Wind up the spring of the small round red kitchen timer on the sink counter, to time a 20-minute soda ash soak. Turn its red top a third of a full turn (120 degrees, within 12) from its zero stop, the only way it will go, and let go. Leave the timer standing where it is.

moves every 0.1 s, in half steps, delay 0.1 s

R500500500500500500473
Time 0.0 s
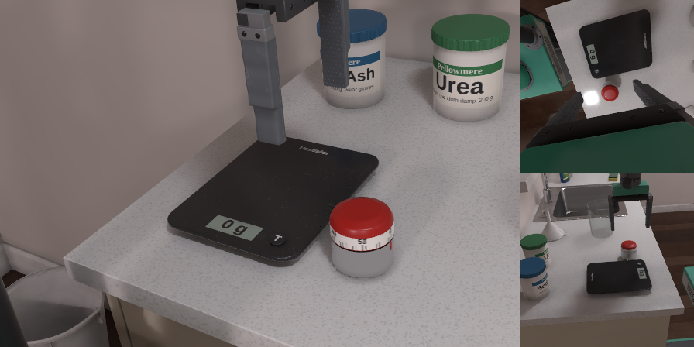C531 R502573395500600500554500584110e438510328

R502502499500498500500
R503504498500492500500
R508510493500484500500
R513514490500478500500
R516520488500472500500
R518524487500466500500
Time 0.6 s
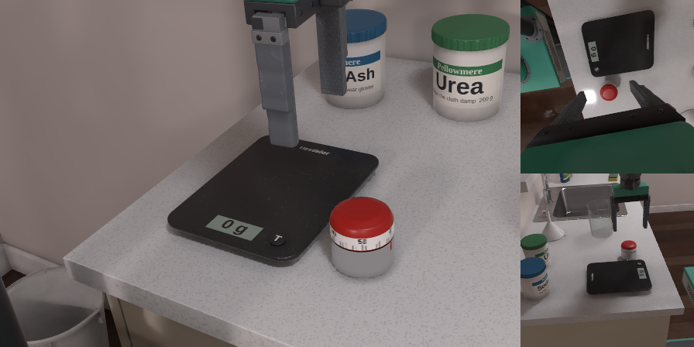C531 R504575393500600500545500589087e438510328

R518526487500460500500
R520526486500460500500
R520526486500460500500
R518526487500460500500
R516526488502460499500
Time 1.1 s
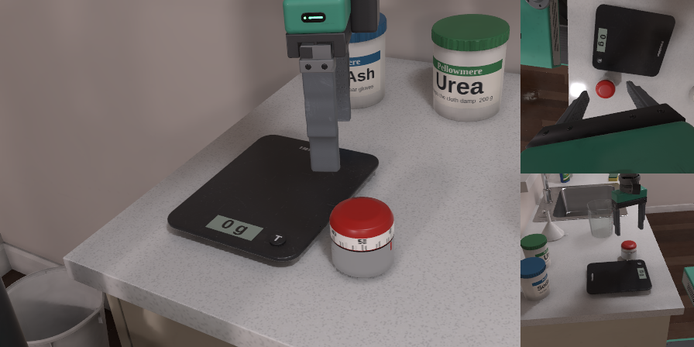C531 R509581390500600500514500599083e440510328

R514526488499460498500
R512528489499458498500
R511526491500458500500
R512526493500460500500
R510524494500464500500
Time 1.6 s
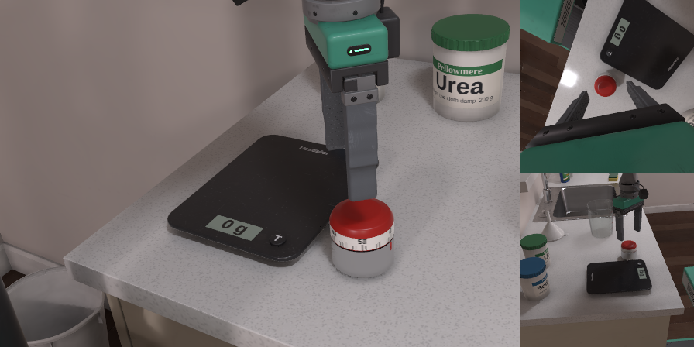C531 R512587388500600500480500598083e441511329

R507522496500468500500
R502518496500472500500
R503514498500476500500
R502510499499482498500
R500506500501490497500
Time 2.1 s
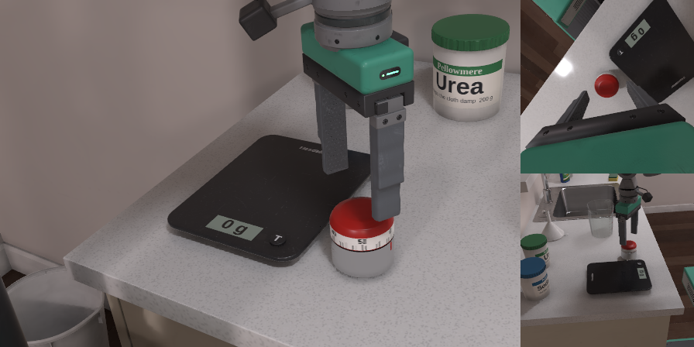C531 R513592387499600500457500590083e442511329

R500502500502496499500
R500500500
hold
hold
R499506498
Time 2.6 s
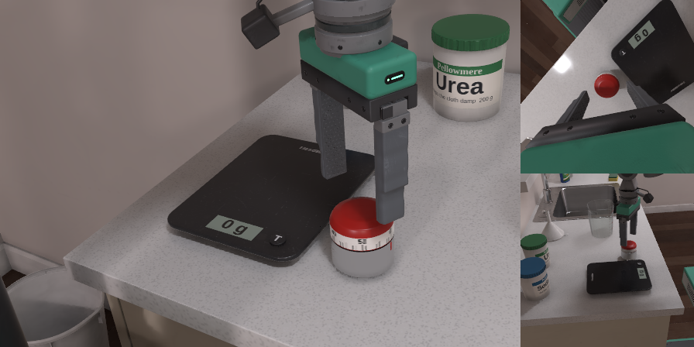C531 R513592387500600501454499589083e441511329

R499512498
R499520498
R500526500
R500530500
R500528500
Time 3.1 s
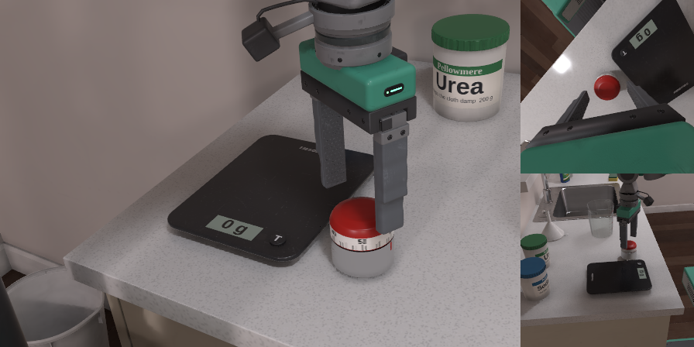C531 R513597387500600501454499589083e442512329

R497524499
R497520499
R499516498
R500512500
hold
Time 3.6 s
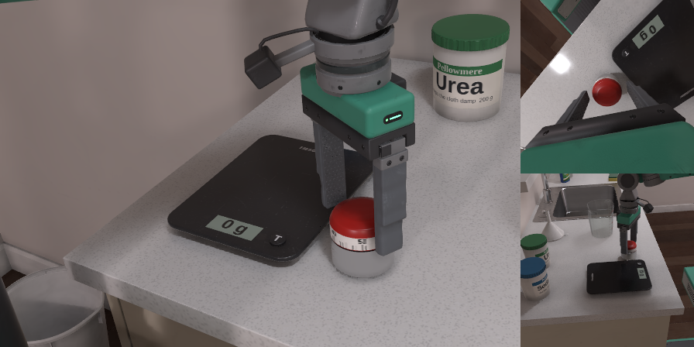C531 R513602387500600501454499589083e442512330

hold
hold
R500500500500500500496
hold
hold
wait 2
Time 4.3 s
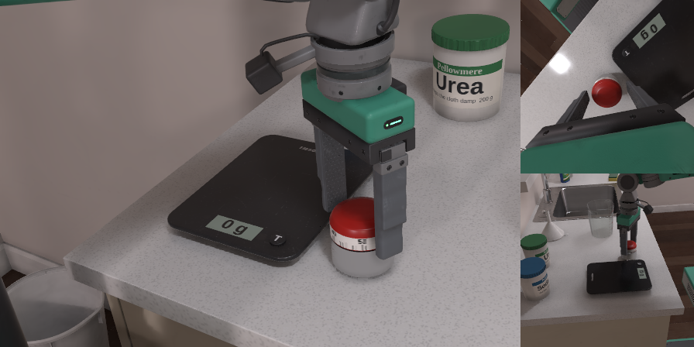C531 R513602387500600501454499589079e443512330

R500500500500500500496
hold
R500500500500500500496
hold
R500498500500500500496
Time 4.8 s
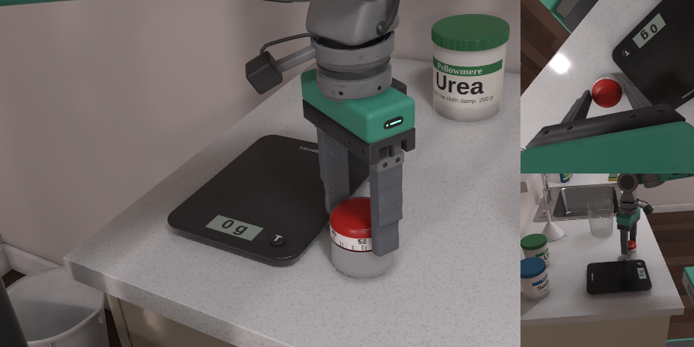C531 R513602387500600501454499589071e443512330

hold
R500500500500500500496
hold
R499500498500500500496
hold
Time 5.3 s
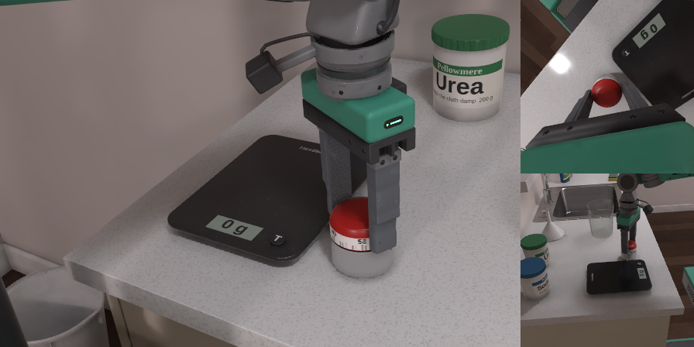C531 R513602387500600501454499589061e443512330

R500500500500500500496
hold
R500500500500500500496
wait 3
R500502500
R500502500500508500500
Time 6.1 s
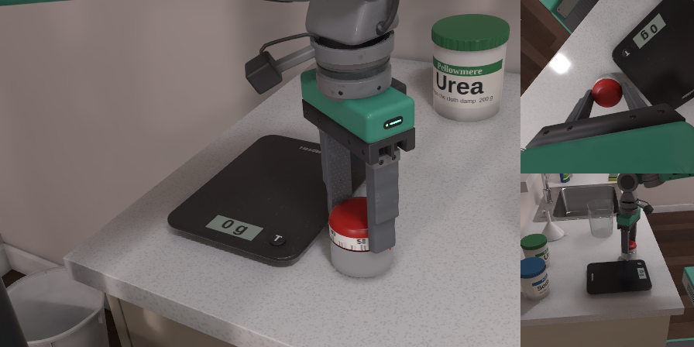C531 R513602387500600501454499589061e443512330

R500502500500516500500
R500502500500524500500
R500502500500528500500
R500502500500530500500
R500502500500526500500
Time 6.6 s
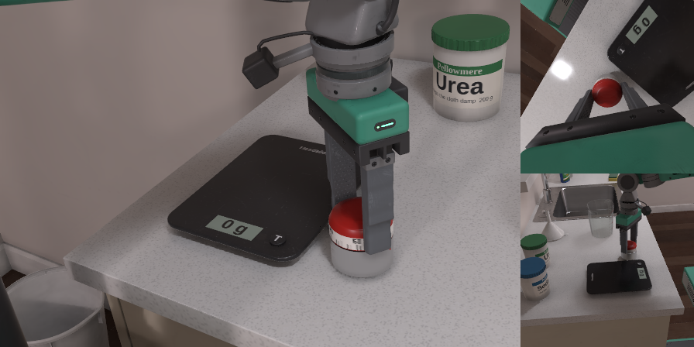C531 R513602387500600501471499596061e443512330

R500502500500518500500
hold
hold
hold
R500502500500508500500
R500502500500516500500
